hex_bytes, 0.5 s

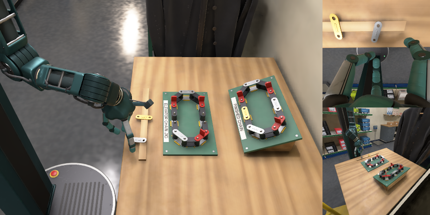R -123 694 594, 0 100 0, -51 0 -86, 53, tips 0 -12 152, 69 40 153, -11 6 152. Base. Camera 752, 0 70 71, 100 -1 0

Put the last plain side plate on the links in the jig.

86078B8927F8804353A3A800800800800800800800800800800800800
